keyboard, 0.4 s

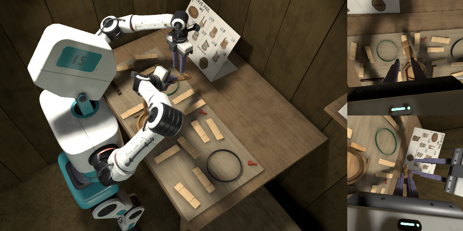R 1 1033 886, 46 63 63, 45 -78 45, 10. L 27 1042 969, 0 100 -5, 61 -4 -79, 39. Base. Camera 1299, 0 83 56, 100 0 0

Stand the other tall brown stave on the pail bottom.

R> a7 f3 s20 e10 j13 x10 L> a21 f5 w4 k2 e17 j2
